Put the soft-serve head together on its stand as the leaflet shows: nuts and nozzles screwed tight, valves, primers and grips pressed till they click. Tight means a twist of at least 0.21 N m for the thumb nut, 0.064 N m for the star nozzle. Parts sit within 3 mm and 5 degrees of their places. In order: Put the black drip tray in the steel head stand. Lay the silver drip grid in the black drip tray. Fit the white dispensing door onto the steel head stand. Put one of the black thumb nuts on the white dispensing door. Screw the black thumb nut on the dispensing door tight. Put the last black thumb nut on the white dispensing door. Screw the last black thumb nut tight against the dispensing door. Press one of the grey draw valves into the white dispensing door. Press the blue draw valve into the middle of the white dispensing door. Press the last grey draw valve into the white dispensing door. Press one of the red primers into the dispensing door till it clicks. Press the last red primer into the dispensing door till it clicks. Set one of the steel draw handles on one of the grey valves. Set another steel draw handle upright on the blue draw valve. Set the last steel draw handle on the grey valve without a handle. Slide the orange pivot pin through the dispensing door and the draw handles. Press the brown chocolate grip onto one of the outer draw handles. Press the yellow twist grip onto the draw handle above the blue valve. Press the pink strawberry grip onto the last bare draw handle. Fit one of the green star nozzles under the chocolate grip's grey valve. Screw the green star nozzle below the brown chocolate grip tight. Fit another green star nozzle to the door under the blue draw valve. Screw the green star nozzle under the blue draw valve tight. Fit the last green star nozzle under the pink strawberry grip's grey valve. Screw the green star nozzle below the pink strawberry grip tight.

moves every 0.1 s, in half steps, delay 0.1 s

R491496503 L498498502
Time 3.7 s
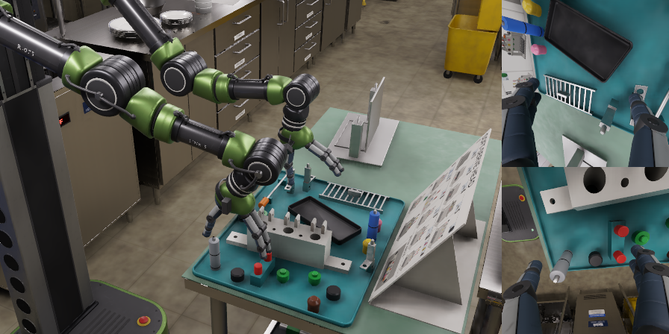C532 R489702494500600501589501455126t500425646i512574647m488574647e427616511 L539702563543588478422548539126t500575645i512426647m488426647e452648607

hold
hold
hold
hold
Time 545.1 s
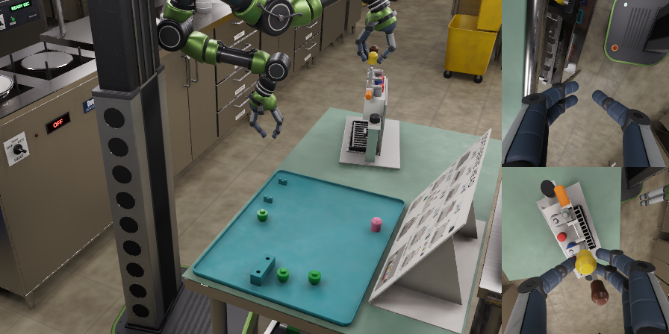C532 R590652650493600503412492548027t500477645i512525646m488518646e509607608 L513721661519598496404520520020t500519645i512482647m488482647e438641677

hold
R496496497i500499500
R496488497
R496478497
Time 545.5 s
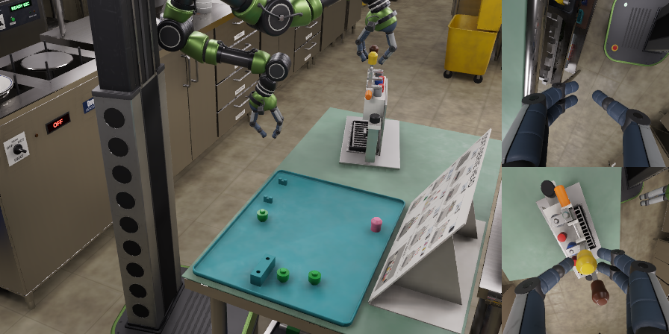C532 R590652650492600503412492548033t500475645i512525647m488524646e509607608 L513721661519598496404520520020t500519645i512482647m488482647e438641677

R497460495
R498448489
R495444471
R493454448500502500500
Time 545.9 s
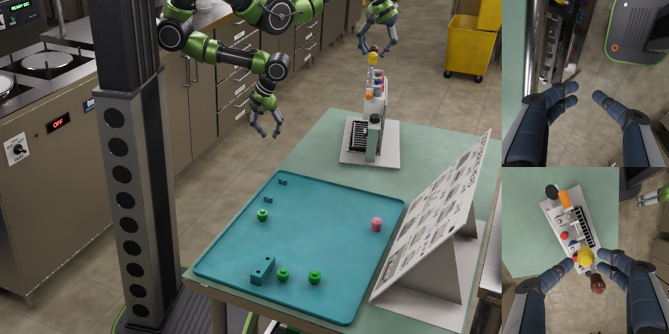C532 R590646649493600503412492548033t500474645i512525647m488524646e509606608 L513721661519598496404520520020t500519645i512482647m488482647e438641677

R489476425500504500500
R490498411500508500500
R487518402500508500500
R483528400500510500500
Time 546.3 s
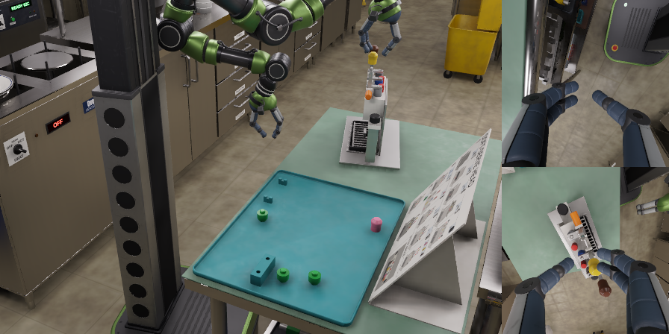C532 R589642637493600504414492550033t500474645i512525647m488524646e508611602 L513721661519598496404520520020t500519645i512482647m488482647e438641677

R482540395498510500500
R483550391498512500500
R484556385498514500500
R484558383498514500500
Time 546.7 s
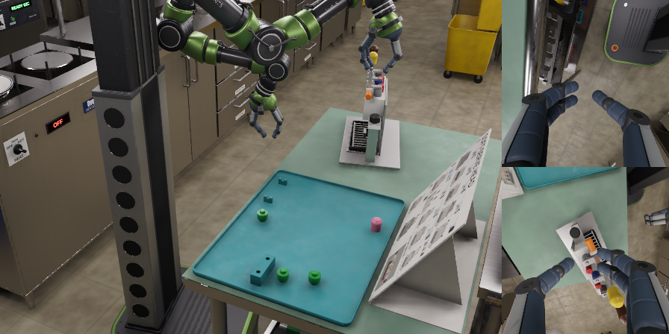C532 R587649619494600504417492555033t500474645i512525647m488524646e504621593 L513721661519598496404520520020t500519645i512482647m488482647e438641677

R482562383498514498500
R480564385498514498500
R480568385498516498500
R482568385498516500500
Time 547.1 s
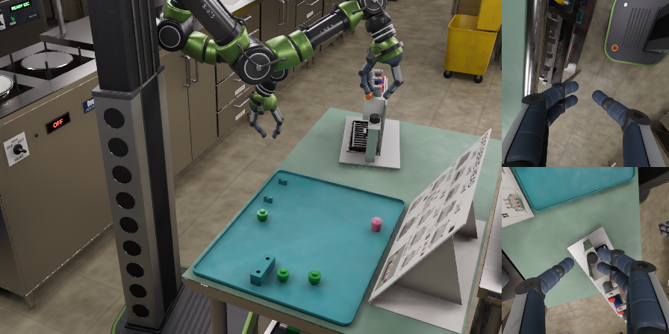C532 R585660600495600504422493562033t500474645i512525647m488524646e497629582 L513721661519598496404520520020t500519645i512482647m488482647e438641677

R482570385498516500500
R484570385498516500500
R482570387498514498500
R482570387498514498500
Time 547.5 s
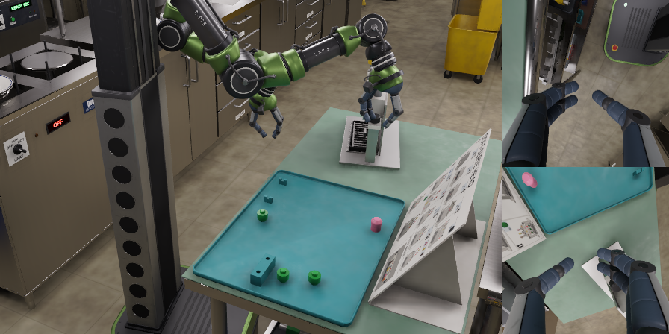C532 R583672580495600504428494570033t500474645i512525647m488524646e491635574 L513721661519598496404520520020t500519645i512482647m488482647e438641677

R480572387498514498500
R482574387498516498500
R481576389498516500500
R483574389498514500500
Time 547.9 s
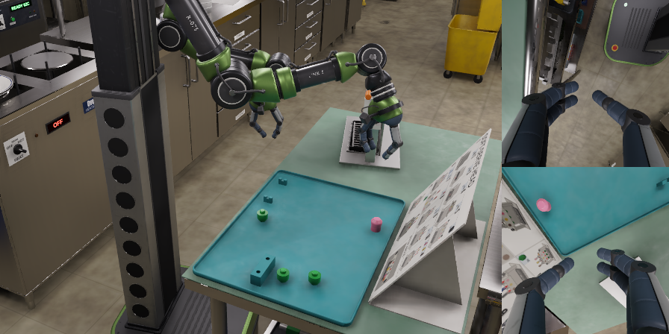C532 R580685561496600504435495576033t500474645i512525647m488524646e485638567 L513721661519598496404520520020t500519645i512482647m488482647e438641677

R485574392498512500500
R486574396498512498500
R485574402498512498500
R485572412498510498500
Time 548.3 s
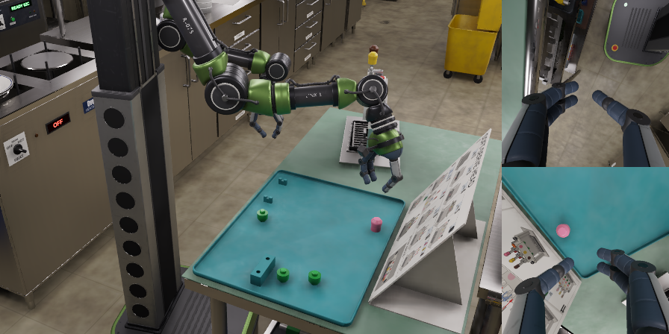C532 R578698542497600504441495580033t500474645i512525647m488524646e483640561 L513721661519598496404520520020t500519645i512482647m488482647e438641677

R488566431
R490556452498504498500
R494534475
R496516489
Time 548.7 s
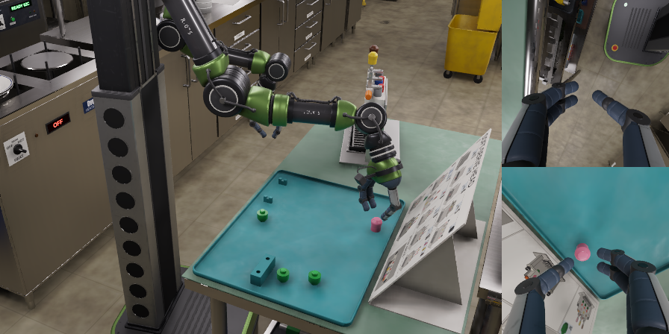C532 R577709531497600503444496583033t500474645i512525647m488524646e483639557 L513721661519598496404520520020t500519645i512482647m488482647e438641677

hold
hold
hold
hold
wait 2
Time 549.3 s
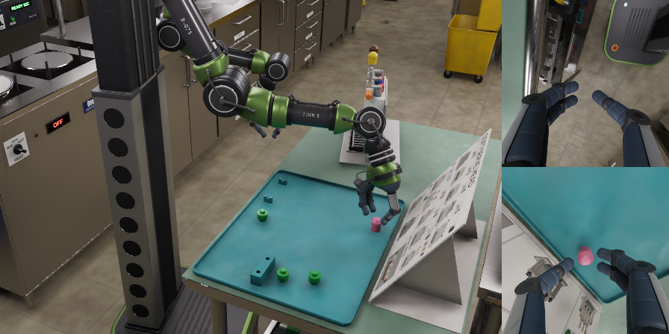C532 R576711530498600503444496583033t500474645i512525647m488524646e483639557 L513721661519598496404520520020t500519645i512482647m488482647e438641677

hold
hold
hold
R499498504
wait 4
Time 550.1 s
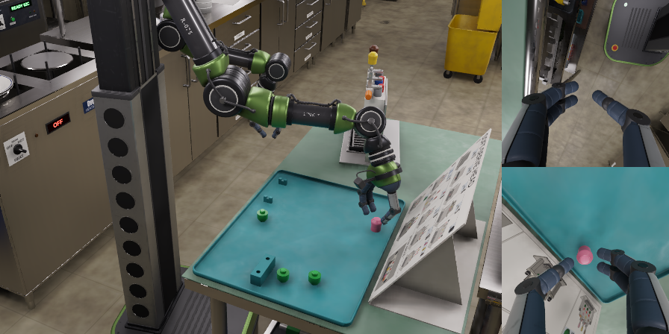C532 R577710531498600503444496583033t500474645i512525647m488524646e484639557 L513721661519598496404520520020t500519645i512482647m488482647e438641677

R500508500t500495500i500504500m500505500
R502520500
R504532501500502500500
R504536501t500499500
R502532500
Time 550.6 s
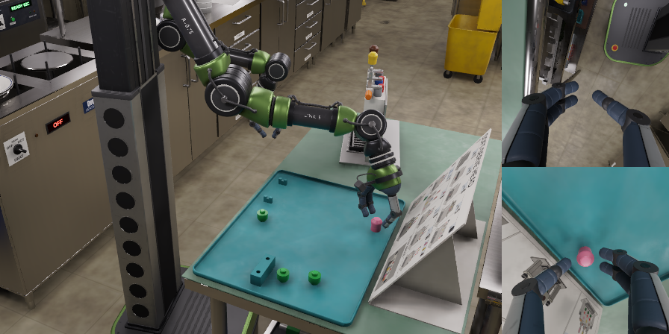C532 R577713531498600503444496583042t500470645i512529647m488529646e485639557 L513721661519598496404520520020t500519645i512482647m488482647e438641677

R500524500
R500512500500500500500
hold
hold
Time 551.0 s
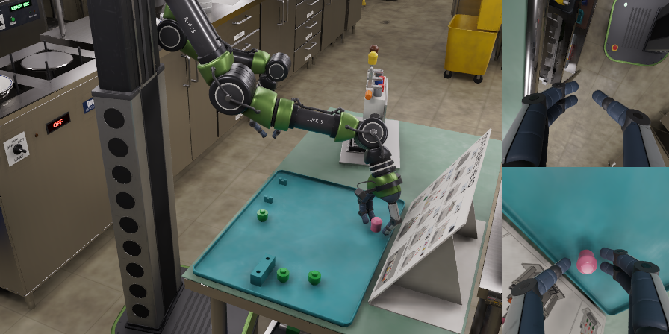C532 R578718531498600503445496583042t500470645i512529647m488529646e487637556 L513721661519598496404520520020t500519645i512482647m488482647e438641677

R496500501
hold
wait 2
Rt500504500i500496500m500497500
Rt500505500i500495500m500496500
